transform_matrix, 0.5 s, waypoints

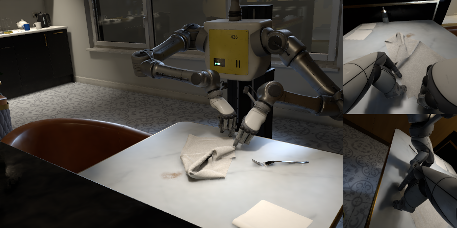R 441 176 18, -3 -9 -100, 32 94 -10, 18, tips 15 26 135, 16 74 135, 7 47 80, -11 43 72. L 503 259 18, 5 -49 -87, -95 -28 10, 13, tips 15 -30 134, 16 -71 136, 7 -47 80, -11 -43 72. Camera 1631 878 588, -72 -61 -33, -62 78 -6
right matrix: -0.945 0.325 -0.031 0.441 0.326 0.941 -0.092 0.176 -0.001 -0.097 -0.995 0.018; gripper: 0.018; thumb: 0.015 0.026 0.135; index: 0.016 0.074 0.135; middle: 0.007 0.047 0.080; ring: -0.011 0.043 0.072
left matrix: 0.298 -0.953 0.050 0.503 -0.823 -0.283 -0.492 0.259 0.483 0.105 -0.869 0.018; gripper: 0.013; thumb: 0.015 -0.030 0.134; index: 0.016 -0.071 0.136; middle: 0.007 -0.047 0.080; ring: -0.011 -0.043 0.072

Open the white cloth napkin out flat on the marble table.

right matrix: -0.946 0.324 -0.033 0.426 0.325 0.942 -0.087 0.162 0.003 -0.093 -0.996 0.016; thumb: 0.014 0.026 0.134; middle: 0.007 0.047 0.081
left matrix: 0.301 -0.953 0.043 0.503 -0.823 -0.283 -0.493 0.259 0.482 0.113 -0.869 0.015; thumb: 0.015 -0.029 0.134; index: 0.015 -0.073 0.136; middle: 0.007 -0.047 0.079; ring: -0.011 -0.043 0.071
